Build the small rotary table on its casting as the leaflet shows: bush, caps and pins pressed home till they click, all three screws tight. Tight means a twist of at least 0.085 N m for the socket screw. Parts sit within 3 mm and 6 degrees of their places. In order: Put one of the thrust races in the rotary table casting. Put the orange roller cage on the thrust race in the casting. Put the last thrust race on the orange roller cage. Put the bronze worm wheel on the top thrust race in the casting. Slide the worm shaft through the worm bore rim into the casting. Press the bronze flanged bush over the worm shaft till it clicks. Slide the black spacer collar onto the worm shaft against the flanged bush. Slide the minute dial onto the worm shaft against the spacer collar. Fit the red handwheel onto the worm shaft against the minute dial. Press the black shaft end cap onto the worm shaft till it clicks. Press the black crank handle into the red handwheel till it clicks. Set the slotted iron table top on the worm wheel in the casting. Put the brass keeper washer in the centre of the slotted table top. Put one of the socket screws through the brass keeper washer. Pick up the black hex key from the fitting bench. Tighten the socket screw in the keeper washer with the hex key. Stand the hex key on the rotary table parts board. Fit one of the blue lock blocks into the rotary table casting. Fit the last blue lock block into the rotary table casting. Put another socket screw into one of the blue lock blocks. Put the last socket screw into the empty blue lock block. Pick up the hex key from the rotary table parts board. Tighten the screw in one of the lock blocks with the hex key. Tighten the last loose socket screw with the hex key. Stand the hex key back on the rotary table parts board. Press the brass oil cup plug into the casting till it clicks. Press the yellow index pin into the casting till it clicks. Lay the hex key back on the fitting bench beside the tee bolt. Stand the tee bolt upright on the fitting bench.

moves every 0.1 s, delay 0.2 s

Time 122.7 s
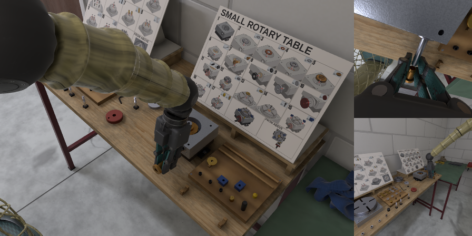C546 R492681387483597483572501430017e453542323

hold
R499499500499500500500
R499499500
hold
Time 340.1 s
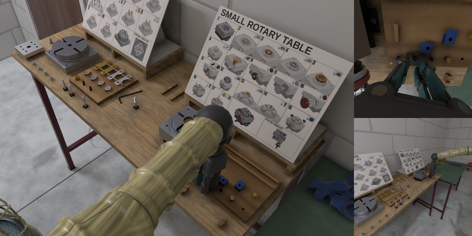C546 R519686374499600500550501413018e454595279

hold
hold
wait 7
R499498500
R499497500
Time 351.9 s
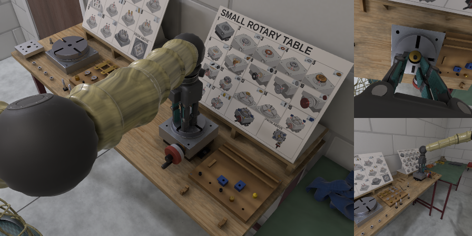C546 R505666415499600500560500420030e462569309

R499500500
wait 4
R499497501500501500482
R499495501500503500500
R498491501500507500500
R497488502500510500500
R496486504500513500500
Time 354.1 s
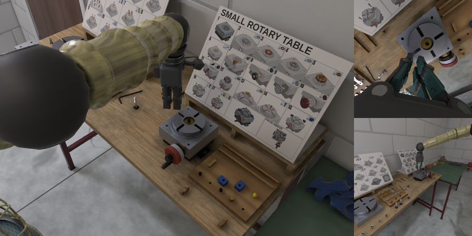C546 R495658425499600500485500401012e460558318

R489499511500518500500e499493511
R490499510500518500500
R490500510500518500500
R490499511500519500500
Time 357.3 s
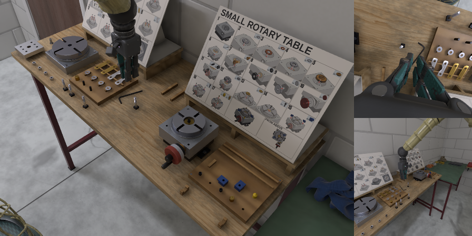C546 R459666468499600500435500576012e437526383

R494524507500511499500e497509521
R496521503501507500500
R498517501501504500500
R499514501
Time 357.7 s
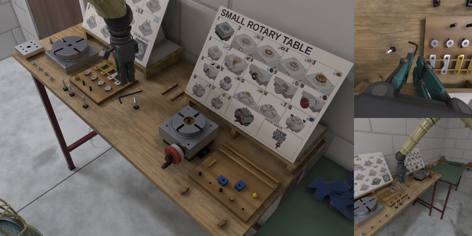C546 R455674473500600499454501589012e434528394

R498514501
R499512500500500500500
R500509499
R500506499
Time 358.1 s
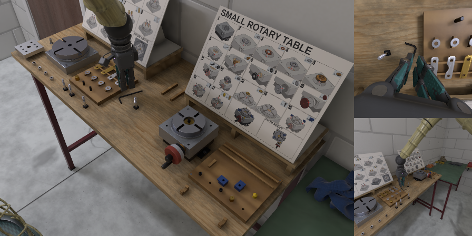C546 R454682473500600500457500590012e435532398

R500504500
hold
hold
hold
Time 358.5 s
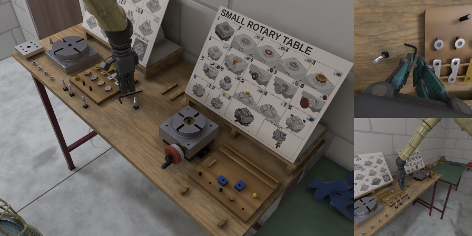C546 R454685473500600500457500591012e435533400

R499500500
hold
hold
hold
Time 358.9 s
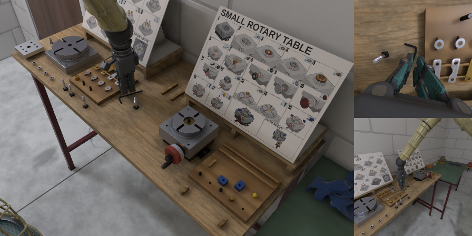C546 R454685473500600500457500590012e435534400

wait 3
R500501500
R500504500
R499506500
R499508500
R500508500
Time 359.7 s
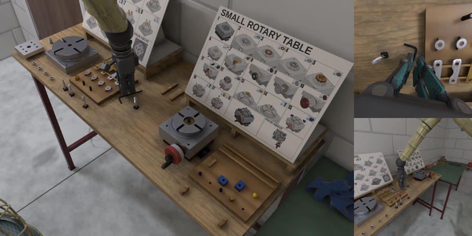C546 R454686473500600500457500590012e435534400

R500508500
R500507500
R499505500
R499502500
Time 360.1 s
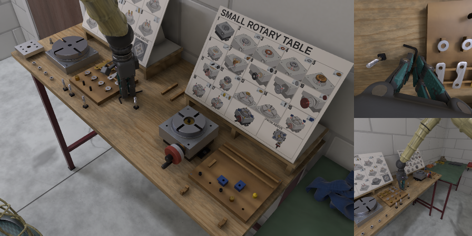C546 R454690473500600500457500590012e436536402

R499501500
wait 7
R499502500
R499503500
hold
hold
R499503500500500500494
R499503500500500500494
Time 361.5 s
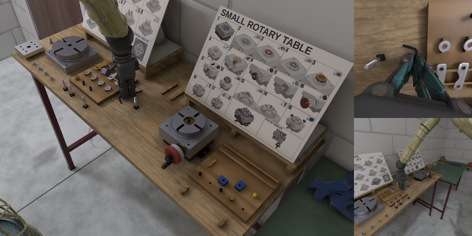C546 R454691473500600500457500590012e436537403

R500503500500500500492
hold
hold
hold
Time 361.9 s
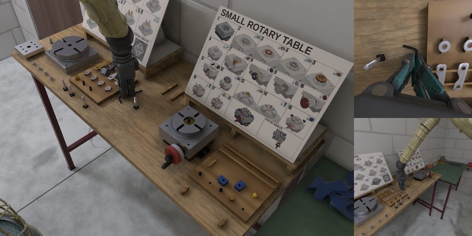C546 R454691473500600500457500590006e436537403

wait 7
R500501500
R500500500
R500498500
R500497500
R500495500
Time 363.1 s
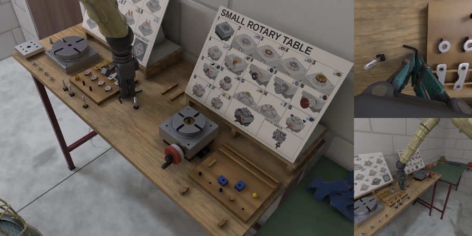C546 R454691473500600500457500590006e436537403

R500495500
R500491501
R499489500
hold
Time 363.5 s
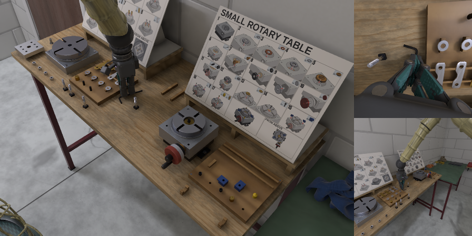C546 R454689473500600500457500590000e435535402

R500497500
hold
hold
hold
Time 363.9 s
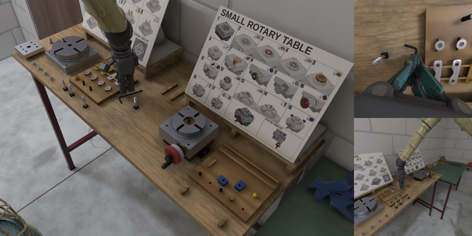C546 R454686472500600500457500590000e435534401

hold
hold
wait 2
R499500500500500500514
R500500500500500500511e504502497
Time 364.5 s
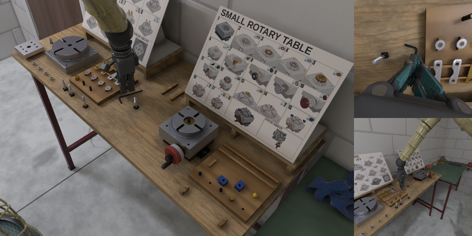C546 R454686473500600500457500590000e435534401

hold
R500500500
hold
hold
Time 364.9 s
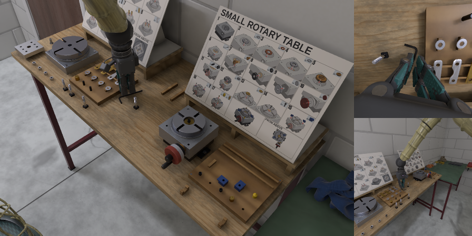C546 R454686473500600500457500590011e436534400

hold
hold
hold
hold
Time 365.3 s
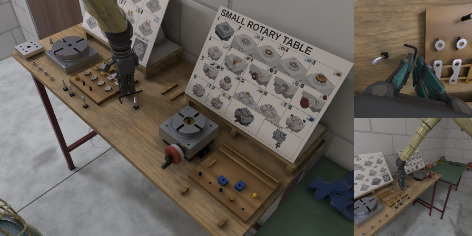C546 R454686473500600500457500590011e436534400

R500500500
hold
hold
R500499500
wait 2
R500501500
R500502500
R500503500
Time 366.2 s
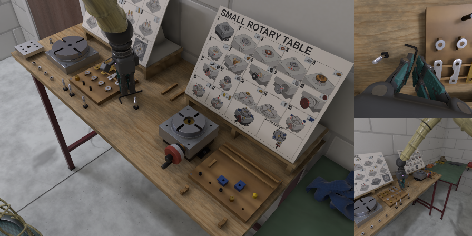C546 R454686473500600500457500590011e436534400

R499504500
R499506500
R500507501
R500507501
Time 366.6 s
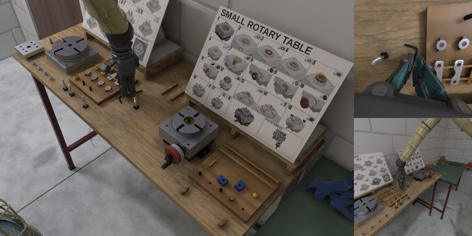C546 R455687472500600500457500590011e436535401

R499506500
R499504499
R499502500
hold
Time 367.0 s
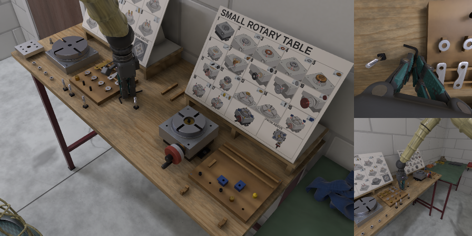C546 R455690473500600500457500590011e436537402

hold
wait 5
R500501500500500500495
R500501500500500500495
R499501500500500500493
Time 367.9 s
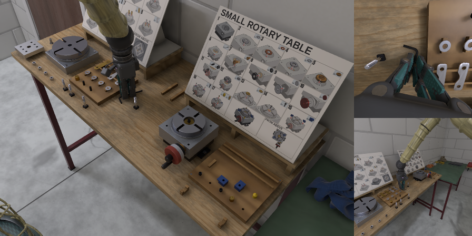C546 R454691473500600500457500590011e436537403

hold
hold
R500500499
R500500500
hold
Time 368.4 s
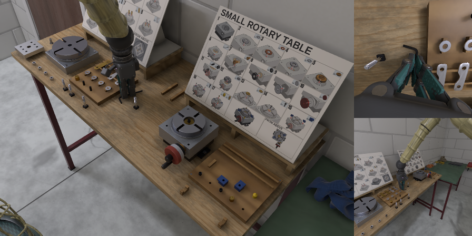C546 R454691473500600500457500590006e436537403

hold
R500500500
R499500500
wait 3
R500500501
hold
hold
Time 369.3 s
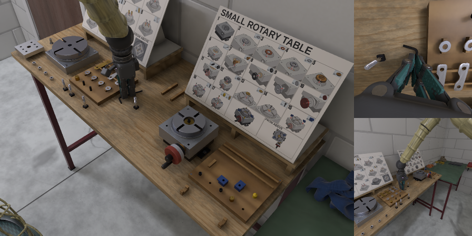C546 R454691472500600500457500590006e436537403

hold
R500499500
hold
R500498500
hold
R499498500
hold
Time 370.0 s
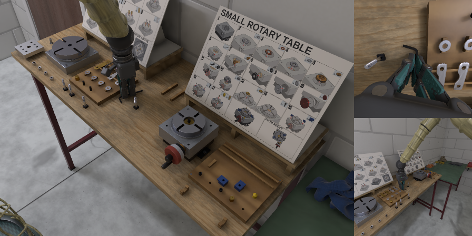C546 R455690473500600500457500590006e436537402

hold
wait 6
R500498500
R499497500
R499496500
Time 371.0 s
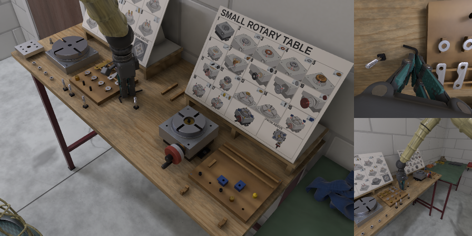C546 R454690473500600500457500590006e436536402

R500496500
R500494500
R500493500
R500492500
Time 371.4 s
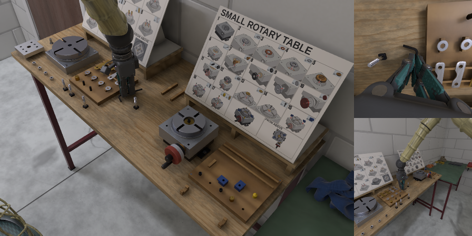C546 R454689473500600500457500590006e436535402

R500493500
R500495500
hold
hold
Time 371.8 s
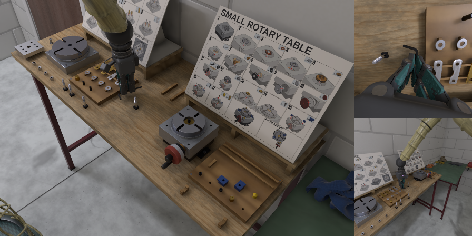C546 R454686473500600500457500590006e435534400

hold
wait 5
R500497500500501500500
R500493500500502500500
R500487499500503500500
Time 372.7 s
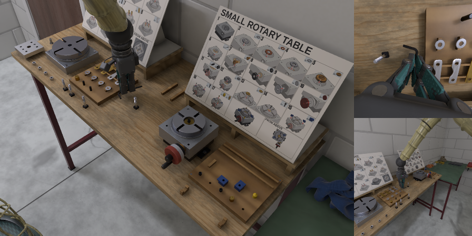C546 R455685472500600500458500591006e435533400

R500481497500505500500
R500475496500507500500e495486486
R501471496500508500500
R502470493500511501500
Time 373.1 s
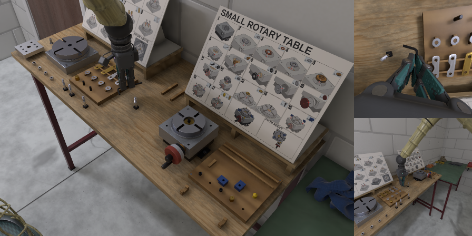C546 R455679472500600500463500593006e433530398

R502473490501515501500
R503481489502517500500
R503489488502517500500
R503495487503518500500
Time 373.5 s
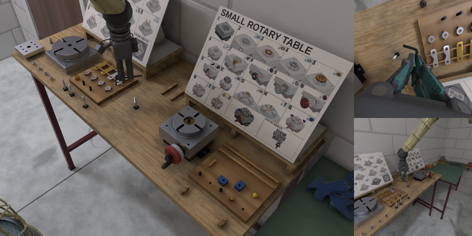C546 R456667468500600502482498598006e430522390

R505497486503518500500
R504497486503517500500e495492492
R504497487503518500500
R504498487503518500500
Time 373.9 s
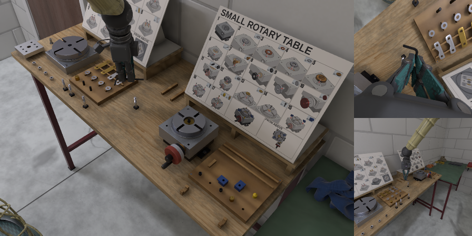C546 R458664462501600506509494599006e425516387

R503498488503517500500
R503497488503517500500
R503497487503518500500
R504497487503518500500
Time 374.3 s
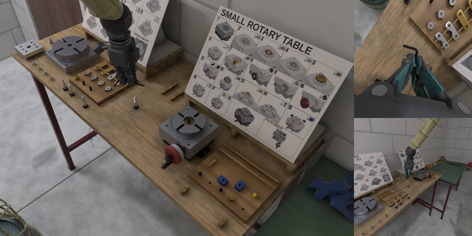C546 R459663457503599511535489593006e422513384

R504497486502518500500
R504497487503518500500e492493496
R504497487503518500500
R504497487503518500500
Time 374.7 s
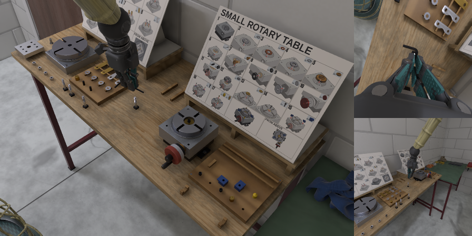C546 R461662451506599514559485580006e418509384

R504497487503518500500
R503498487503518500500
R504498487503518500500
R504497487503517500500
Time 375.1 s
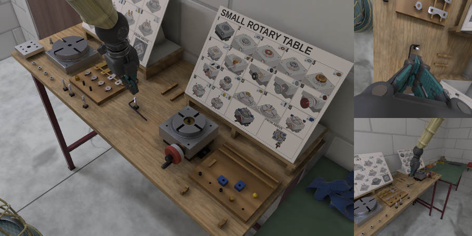C546 R463661445510598517578482560000e414506383

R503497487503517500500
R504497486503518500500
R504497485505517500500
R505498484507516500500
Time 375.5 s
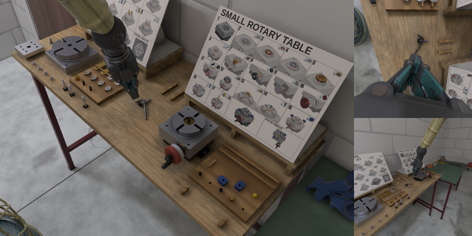C546 R465660439514597519591480535000e410503383

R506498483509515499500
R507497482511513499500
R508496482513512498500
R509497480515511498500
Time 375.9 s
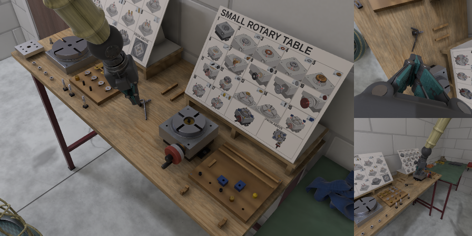C546 R467659432520594526597476510000e410502377

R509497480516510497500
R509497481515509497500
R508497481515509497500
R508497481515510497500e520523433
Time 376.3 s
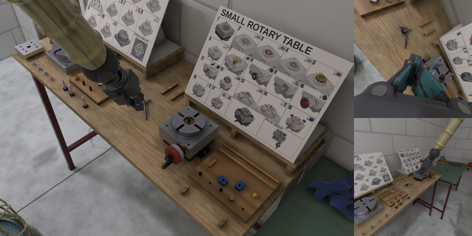C546 R471658424529586542596474489000e420504352

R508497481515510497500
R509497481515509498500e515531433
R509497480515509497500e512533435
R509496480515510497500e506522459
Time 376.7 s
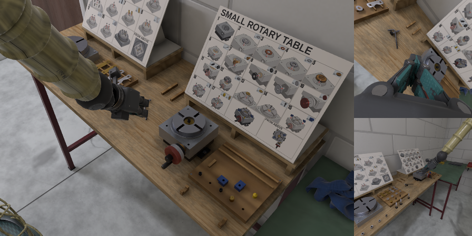C546 R475657415539573556592475469000e428513323

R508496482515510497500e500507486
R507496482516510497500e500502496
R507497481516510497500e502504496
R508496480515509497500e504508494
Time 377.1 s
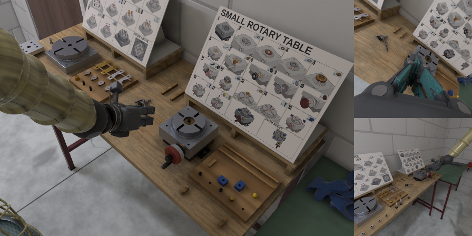C546 R480655406550558564585481451000e431523304

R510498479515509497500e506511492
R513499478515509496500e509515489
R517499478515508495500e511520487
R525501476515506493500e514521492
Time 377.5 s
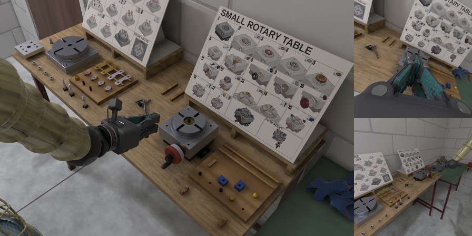C546 R484654397561540568577491436000e432526301

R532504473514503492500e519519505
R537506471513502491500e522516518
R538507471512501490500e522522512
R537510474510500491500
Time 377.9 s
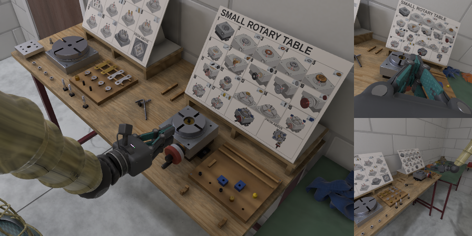C546 R495654386569518570572499430000e438534298

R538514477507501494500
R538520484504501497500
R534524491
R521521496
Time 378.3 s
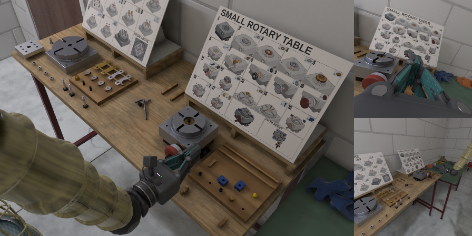C546 R512660375570501571571501430000e446546297

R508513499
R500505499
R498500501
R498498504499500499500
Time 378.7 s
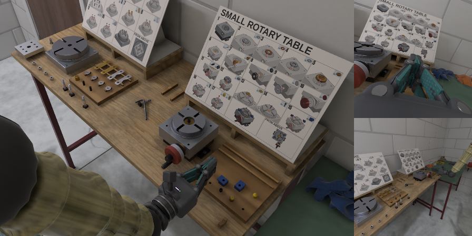C546 R521668373570500571571501430000e450557294

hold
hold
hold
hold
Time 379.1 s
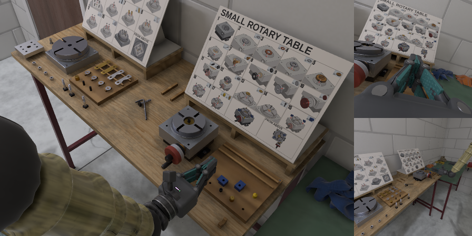C546 R520668373570500571571500430000e450557294

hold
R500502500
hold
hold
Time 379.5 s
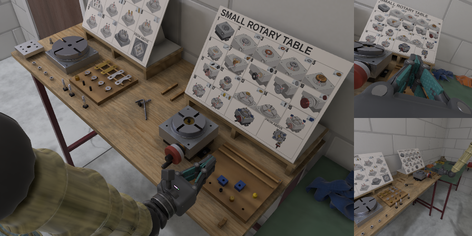C546 R520668374570500571571500430000e451557294

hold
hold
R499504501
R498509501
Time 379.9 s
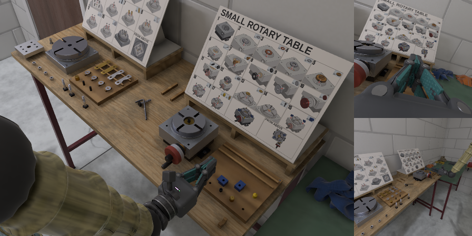C546 R520669374570500571571500430000e451558293

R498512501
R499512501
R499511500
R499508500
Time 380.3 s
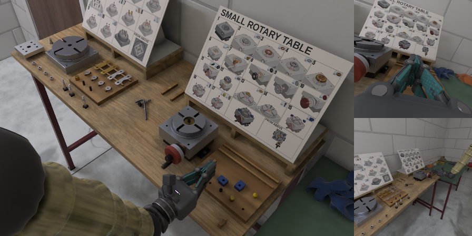C546 R520673374570500571571500430000e452562292

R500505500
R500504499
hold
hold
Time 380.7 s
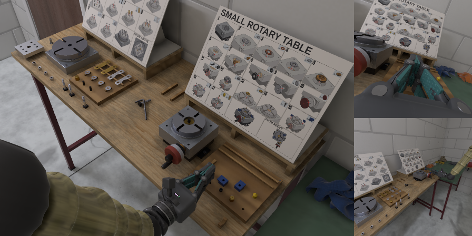C546 R520676374570500571571500430000e453566291

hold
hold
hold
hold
